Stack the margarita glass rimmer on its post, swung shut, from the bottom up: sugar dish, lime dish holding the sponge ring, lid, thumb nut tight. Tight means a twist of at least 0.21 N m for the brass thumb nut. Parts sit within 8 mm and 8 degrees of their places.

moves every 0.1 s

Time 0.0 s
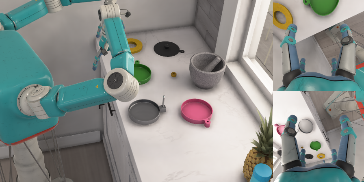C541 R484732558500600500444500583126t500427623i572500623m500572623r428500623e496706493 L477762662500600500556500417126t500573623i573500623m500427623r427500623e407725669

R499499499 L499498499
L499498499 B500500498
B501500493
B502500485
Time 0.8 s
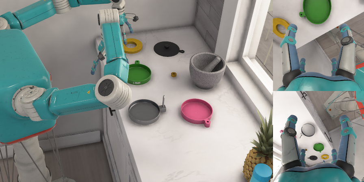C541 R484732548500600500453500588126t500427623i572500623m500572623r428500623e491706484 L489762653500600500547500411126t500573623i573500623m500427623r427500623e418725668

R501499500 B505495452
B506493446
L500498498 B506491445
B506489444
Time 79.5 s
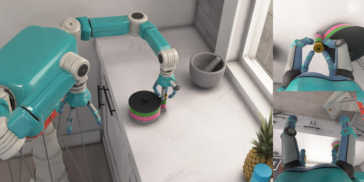C541 R462732481499600500535500594126t500427623i572500623m500572623r428500623e415706433 L542796584500600500485500401038t500526623i525500623m500474623r475500623e509742649

L499498500500439500500
L499498500500439500500
L499498500501440500500
L499498501501440500500
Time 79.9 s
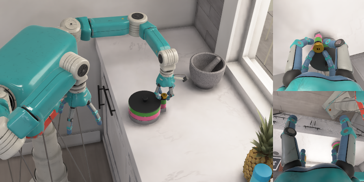C541 R462732481499600500535500594126t500427623i572500623m500572623r428500623e415706433 L542796584500600500567500426038t500526623i525500623m500474623r475500623e509742648

L499498500500439500500e500498500
L499499500500439500500
L499498501500440500500
L499498501500440500500
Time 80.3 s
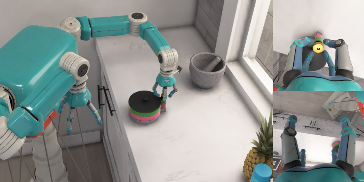C541 R462732481500600500535500594126t500427623i572500623m500572623r428500623e415706433 L542796584500600499600500507038t500526623i525500623m500474623r475500623e509742649

L499498500500439500500
L499499500501439500500
L499498500501440500500
L500498500500440500500
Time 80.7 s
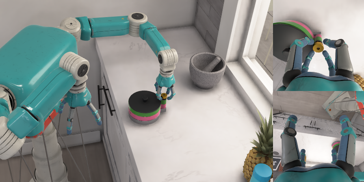C541 R462732481499600500535500594126t500427623i572500623m500572623r428500623e415706433 L542796583500600500557500582038t500526623i525500623m500474623r475500623e509743648

L499498500500440500500
L499498501500439500500e500497501
L499497501500453500500
L499498501500477500500
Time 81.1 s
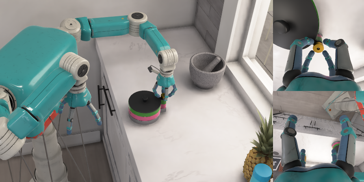C541 R462732481499600500535500594126t500427623i572500623m500572623r428500623e415706433 L542796584500600500486500599038t500526623i525500623m500474623r475500623e509742649

hold
L500498500
L500498500500500500500
L499498500
hold
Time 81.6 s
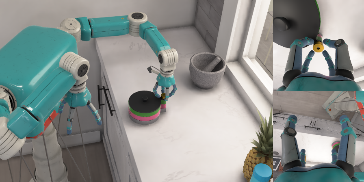C541 R462732481500600500535500594126t500427623i572500623m500572623r428500623e415706433 L542796584500600500484500599038t500526623i525500623m500474623r475500623e509742649

L499498500500501500500t500491500i491500500m500508500r508500500
L499498500500502500500t500487500i488500500m500512500r511500500
L499498500500503500500i488500500m500512500r512500500
L499498500500504500500t500498498i496500498m500502499r502500499
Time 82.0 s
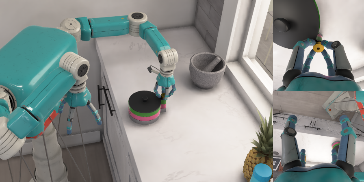C541 R462732481500600500535500594126t500427623i572500623m500572623r428500623e415706433 L542796584500600500486500599026t500519625i520500625m500480625r481500624e509742648

L499499500500516500500t500494495i491500494m500507495r506500495
L499499500500538500500t500491493i486500491m500512492r511500492
L500498500499555500500t500494496i492500495m500506496r507500496
L500497500499560499500r506500497
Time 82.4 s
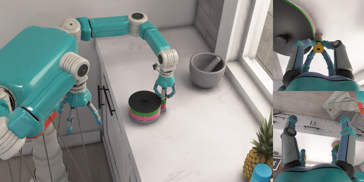C541 R462732481499600500535500594126t500427623i572500623m500572623r428500623e415706433 L542797584499600500535500594025t500519622i519500623m500481622r481500622e509742648

L500497500499560499500t500495498i493500497r505500498
L500497500500560500500
L500497500500561500500
L500497500500561499500
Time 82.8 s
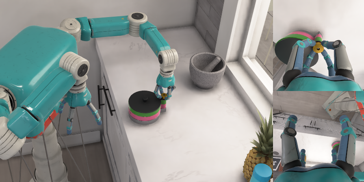C541 R462732481500600500535500594126t500427623i572500623m500572623r428500623e415706433 L542797584499600500595501531025t500519622i519500622m500480622r481500622e509742648

L499497500500560499500t500495498i491500496m500508497r507500497
L499497500500560500500t500494498i489500496m500510496r508500497
L499497500500560500500t500495498i491500496m500508497r507500497
L500497500499561500500t500496498i493500497m500507497r506500498
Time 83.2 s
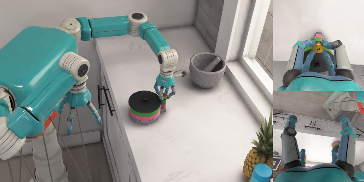C541 R462732481499600500535500594126t500427623i572500623m500572623r428500623e415706433 L542797584500600500584500446025t500518622i519500622m500481622r481500622e509742648

L500497500499561500500
L499497500500560500500t500495498i492500497r507500497
L499497500500560500500i491500496m500509496r509500496
L499497500500561500500i493500497m500507497r507500497
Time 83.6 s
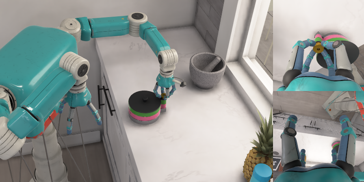C541 R462732481499600500535500594126t500427623i572500623m500572623r428500623e415706433 L542797584500600500510500400025t500518622i518500622m500481622r481500622e509742648

L500497501500561500500t500496498
L500497501500560500500
L500497500500560500500t500495498
L500497500499560500500t500494497i492500496m500508496r509500496
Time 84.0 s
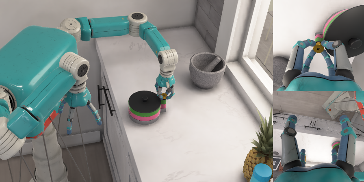C541 R462732481500600500535500594126t500427623i572500623m500572623r428500623e415706433 L542797584500600500428500430025t500519622i518500622m500481622r481500622e509742648

L500497501499561500500t500493497i490500496m500509496r510500496
L500497501500561500500m500510496r511500495
L500497500500560500500
L500497500500560500500i490500495m500509496
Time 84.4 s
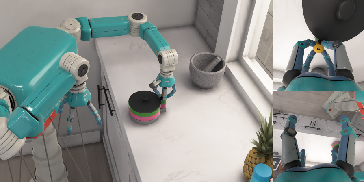C541 R462732481500600500535500594126t500427623i572500623m500572623r428500623e415706433 L542797584499600500401499513024t500519622i518500622m500482622r481500622e509742648

L500497500499560500500
L500497500499560499500
L500497500500547499500
L500497500500524500500
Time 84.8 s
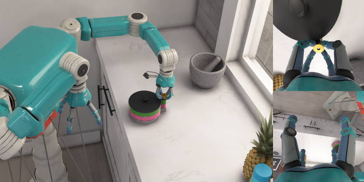C541 R462732481500600500535500594126t500427623i572500623m500572623r428500623e415706433 L542797584500600500442500581024t500519622i518500622m500482622r481500622e509742649

hold
hold
L500497500500497499500t500494498i492501497m499506498r508501497
L500497500500490499500t500498499i497500499m500502499r503500499
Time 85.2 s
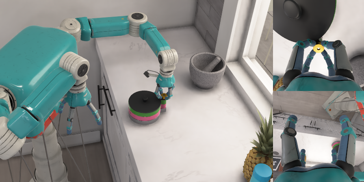C541 R462732481500600500535500594126t500427623i572500623m500572623r428500623e415706433 L542797584500600500446500584024t500519623i518500622m500482622r481500622e509742649

L500497500500470500500t500501500i501500500m500499500r499500500
L500497500500450500500t500502500i502500500m500498500r498500500e500496500
L499498500500441500500t500503500i503500500m500497500r497500500
L499498501500439500500t500503500i503500500m500497500r497500500
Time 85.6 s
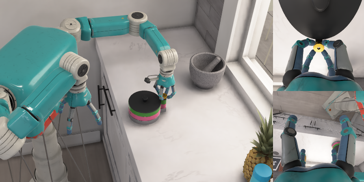C541 R462732481500600500535500594126t500427623i572500623m500572623r428500623e415706433 L542796583500600500407500537030t500522623i521500623m500479622r479500622e509741649

L498499501500439500500r497500500
L498499501500440500500t500502500i502500500m500498500
L499498501500440500500i502500500m500498500r498500500
L499498501500440500500t500501500i502500500m500498501
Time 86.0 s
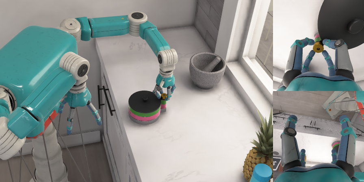C541 R462732481499600500535500594126t500427623i572500623m500572623r428500623e415706433 L542796584500600500413500450034t500524623i524500623m500477622r476500622e509742649

L499498500500439500500t500501500m500498501
L499498500500439500500r499500501
L499498500500440500500i501500500m500499500
L499498500500440500500
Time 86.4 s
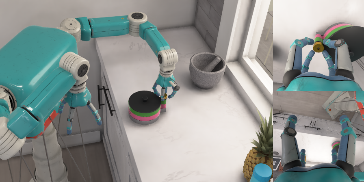C541 R462732481499600500535500594126t500427623i572500623m500572623r428500623e415706433 L542796584500600500485500401037t500525623i525500623m500475623r475500623e509742649

L499498500500440500500
L499498501500439500500
L499499501500439500500
L499499501501439500500
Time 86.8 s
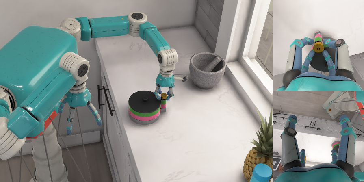C541 R462732481500600500535500594126t500427623i572500623m500572623r428500623e415706433 L542796584500600499568500427037t500525623i526500623m500475623r474500623e509743649

L499498500501440500500e500498499
L499498500500440500500
L499498500500440500500
L499499501500439500500
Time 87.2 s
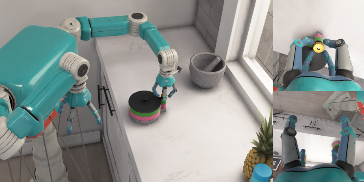C541 R462732481500600500535500594126t500427623i572500623m500572623r428500623e415706433 L542797584500600500600500507037t500525623i526500623m500475623r474500623e509742649

L500498500500439500500
L499498500500440500500
L499498500500440500500
L499498501500440500500e500496501
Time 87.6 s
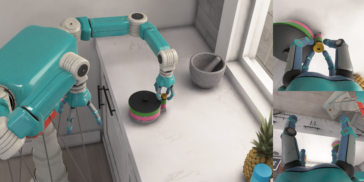C541 R462732481499600500535500594126t500427623i572500623m500572623r428500623e415706433 L542797584500600500557500582037t500525623i526500623m500475623r474500623e509743649

L499498501500440500500
L499497500500444500500
L500497500500464500500
hold
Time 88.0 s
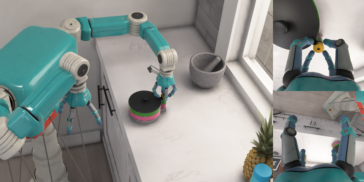C541 R462732481499600500535500594126t500427623i572500623m500572623r428500623e415706433 L542796584500600500486500599037t500525623i526500623m500475623r474500623e509742649

L499498500500498500500
hold
hold
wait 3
L499499501
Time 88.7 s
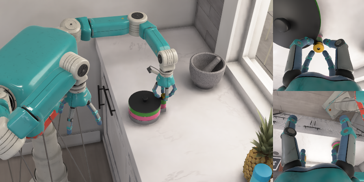C541 R462732481499600500535500594126t500427623i572500623m500572623r428500623e415706433 L542796584500600500484500599037t500525623i526500623m500475623r474500623e509742649

hold
hold
hold
L500498500500501500500t500492500i492500500m500508500r509500500
L500498500500503500500t500488500i489500500m500511500r513500500
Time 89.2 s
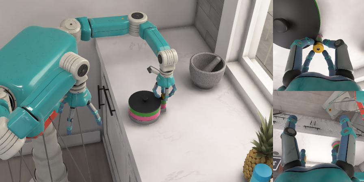C541 R462732481499600500535500594126t500427623i572500623m500572623r428500623e415706433 L542797584500600500485500599031t500521623i523500623m500478623r478500624e509742649

L499498500500504500500t500488500i488500500m500512500
L499498500500507500500t500498499i497500499m500504499r505500498
L499499500500525500500t500495496i492500495m500508495r509500494
L499499500500545500500t500492494i488500492m500513492r514500491
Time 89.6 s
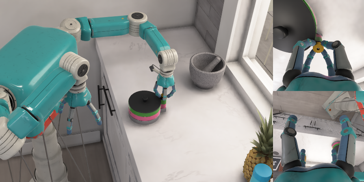C541 R462732481499600500535500594126t500427623i572500623m500572623r428500623e415706433 L542797584500600500512500599024t500518623i519500623m500481623r482500623e509742649

L499498500500555500500i488500494r513500493
L499498500500557500500i489500495m500512494r512500494
L499497501500557500500
L499497501500556500500m500511495
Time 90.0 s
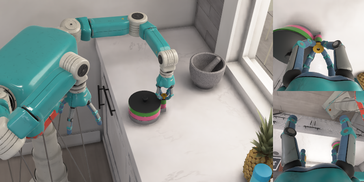C541 R462732481499600500535500594126t500427623i572500623m500572623r428500623e415706433 L542797584500600500582500557024t500518622i519500622m500481623r482500623e509742649

L499497501499556500500
L499497501499557500500
L499497501500557499500
L499497501500557499500
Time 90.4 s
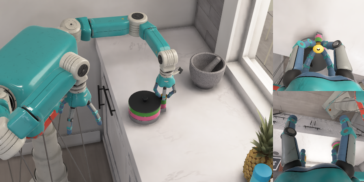C541 R462732481499600500535500594126t500427623i572500623m500572623r428500623e415706433 L542797584500600500597500477024t500518622i519500622m500481623r482500623e509742649

L499497501500557500500
L499497501500557500500
L499497501500556500500
L499497501500556500500
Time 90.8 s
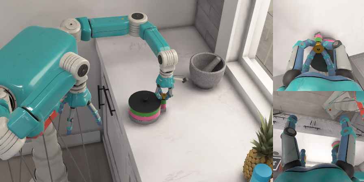C541 R462732481499600500535500594126t500427623i572500623m500572623r428500623e415706433 L542797584500600500548500412024t500518622i519500622m500481623r482500623e509742649

L499497501500557500500
L499497501499557500500
L499497501499557500500
L499497501500557500500
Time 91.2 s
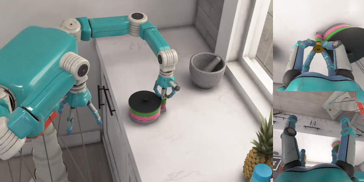C541 R462732481499600500535500594126t500427623i572500623m500572623r428500623e415706433 L542797584500600500466500406023t500517622i519500622m500481622r482500623e509742649

L499497501500557500500t500495498i491500496m500509496r510500496
L500497501500556500500t500496498i492500496m500508496r508500496
L500497500500556500500i493500497m500507497
L499497500500557500500i492500497m500508497
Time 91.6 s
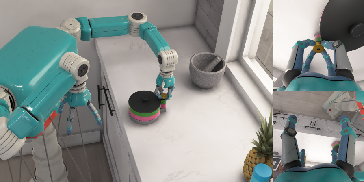C541 R462732481500600500535500594126t500427623i572500623m500572623r428500623e415706433 L542797584500600500408500462024t500519622i519500622m500481622r482500623e509742649

L499497500499557500500i493501497m500507497r507501497
L499497500499553500500t500495498r507501497
L499497500500533500500r507501497
L499497500500513500500i492501497m500508497r508501497
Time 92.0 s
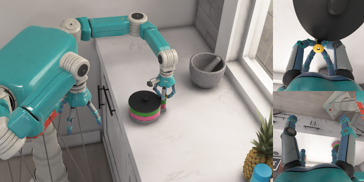C541 R462732481499600500535500594126t500427623i572500623m500572623r428500623e415706433 L542797584500600500402500522024t500519622i519500623m500481623r482500623e509742649

Lt500494498i490501496m500509496r509501496
Lt500493497i489501495m500511495r511501495
Lt500492497i489501495r512501495
Li489501495r511501495
Li489501495r511501495
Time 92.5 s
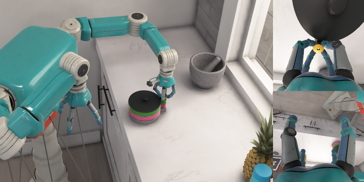C541 R462732481499600500535500594126t500427623i572500623m500572623r428500623e415706433 L542797584500600500402500522023t500518623i519500622m500481623r482500623e509742649

Li489501495r511501495
hold
hold
L499497500500519500500t500487493i481501490m500519490r519501490
L499497500500536499500t500480488i472501482m500528482r528501482
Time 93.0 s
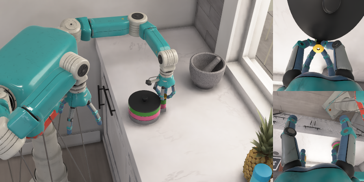C541 R462732481499600500535500594126t500427623i572500623m500572623r428500623e415706433 L542797584499600500408500540023t500518622i518500622m500482622r482500623e509742649

L499497500500541499500i472501482m500528481r528501482
L499496500500538500500i473501482r528501482
L499496500500533500500i473501482r528501482
L499496500500526500500i473501482r528501482
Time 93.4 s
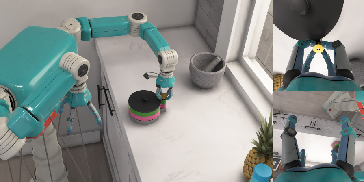C541 R462732481499600500535500594126t500427623i572500623m500572623r428500623e415706433 L542797584500600500440500580022t500517622i518500622m500482622r483500622e509742649

L499496500500515500500
hold
Li473501482r528501482
Li473501482r528501482
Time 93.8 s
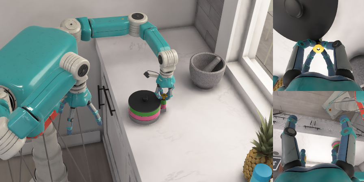C541 R462732481499600500535500594126t500427623i572500623m500572623r428500623e415706433 L542797584500600500446500584022t500517622i518500622m500482622r483500622e509742648

Li473501482r528501482
Li473501482r528501482
Lt500490495i485501493m500515493r515501493
L498496501500499500500t500499500i499500500m500501500r501500500
L498496501500497500500t500501500i501500500m500499500r499500500
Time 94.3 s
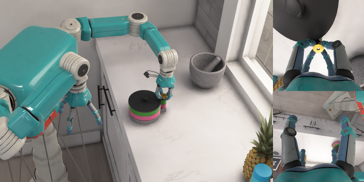C541 R462732481499600500535500594126t500427623i572500623m500572623r428500623e415706433 L542797584500600500445500583025t500518623i519500623m500481623r481500623e509742648

L498497501500496500500t500503500i502500500m500498500r498500500
L499498500500487500500t500504499i503500499m500497499r497500499
L499499500500472500500t500505500i505500500m500496500r495500500
L499499500500462500500m500496500r495500500
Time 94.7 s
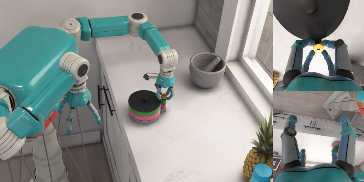C541 R462732481500600500535500594126t500427623i572500623m500572623r428500623e415706433 L542797583500600500423500564033t500523622i523500622m500477623r477500623e509742648

L499499500500458500500t500503501e500498500
L499498500500467500500
L499498500500484500500m500499500
Lt500501500i501500500
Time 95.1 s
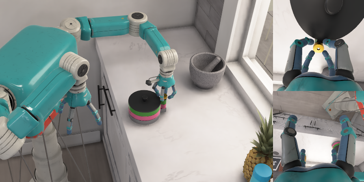C541 R462732481500600500535500594126t500427623i572500623m500572623r428500623e415706433 L542797583499600500405500531037t500525623i525500623m500475623r475500623e509742648

hold
hold
hold
L499498500500502499500t500496500i497500500m500504500r504500500
L499498500500503499500t500488500i489500500m500511500r512500500
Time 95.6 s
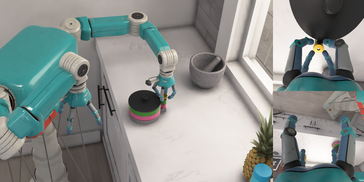C541 R462732481499600500535500594126t500427623i572500623m500572623r428500623e415706433 L542797583500600500405500533034t500524623i524500623m500476623r476500623e509742648

L500497501500503500500m500511500r512500500
L500497501500505500500t500494500i493500500m500506500r504500499
L499498500500516500500t500496496i494500496m500509495r509500494
L499499500500526500500t500489493i485500491m500518490r518500489
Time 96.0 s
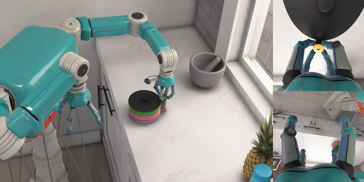C541 R462732481500600500535500594126t500427623i572500623m500572623r428500623e415706433 L542797583500600500412500548025t500519623i519500623m500480624r481500623e509742648

L499498500500529500500t500483489i477500484m500526483r526500483
L499497500500527500500t500480488i473500483m500528481r529500482
L499497500500523500500i473500482m500529480r530500480
L499497500500518500500i474500484r529500481
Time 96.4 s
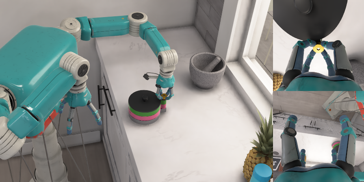C541 R462732481499600500535500594126t500427623i572500623m500572623r428500623e415706433 L542797583500600500435500576022t500518622i518500622m500482622r482500622e509742648

L499496500500511500500m500528482
hold
hold
hold
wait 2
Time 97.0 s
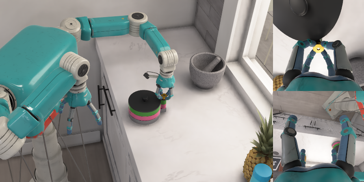C541 R462732481499600500535500594126t500427623i572500623m500572623r428500623e415706433 L542797583500600500439500579022t500518622i518500622m500482622r482500622e509742648

hold
hold
hold
L498495500499505500500
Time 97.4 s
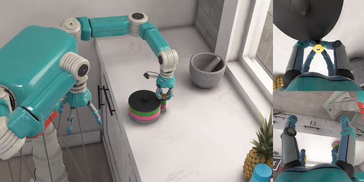C541 R462732481499600500535500594126t500427623i572500623m500572623r428500623e415706433 L542797583500600500440500580022t500518622i518500622m500482622r482500622e509742648

L498496500499508500500
L499496501500509500500
L499496501500508500500r527501483
L498496501500505499500
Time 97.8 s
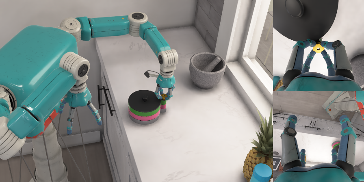C541 R462732481499600501535500594126t500427623i572500623m500572623r428500623e415706433 L542797583499600500449500586022t500517622i518500622m500482622r483500622e509742648

hold
hold
L499496501t500485492i479501488m500522487r521501488
L499495501t500495498i492500497m500508497r508500497
L498494501t500501500i501500500m500499500r499500500
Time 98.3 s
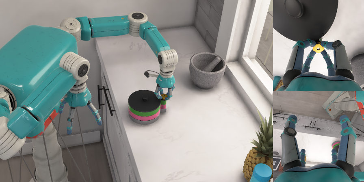C541 R462732481499600500535500594126t500427623i572500623m500572623r428500623e415706433 L542797583500600500449500586023t500518622i518500622m500482622r482500622e509742648

L498491501t500502500i502500500m500498500r498500500
L498481501500498500500t500503499i503500499m500498499r497500499
L495472502500493500500t500504500i504500500m500497500r497500500
L484467507500484501500t500510501i510500501m500490501r489500501
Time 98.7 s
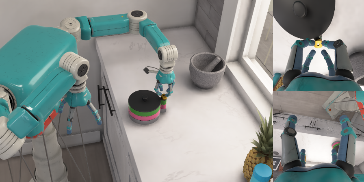C541 R462732481500600500535500594126t500427623i572500623m500572623r428500623e415706433 L541790583500600500445501584029t500521622i521500622m500479622r479500622e509738649

L474464512500476501500t500510501i509500501m500490501
L469466514500474500500i508500501r492500501
L471472513500476500500m500496500r496500500
L478480510500482500500t500502500m500498500
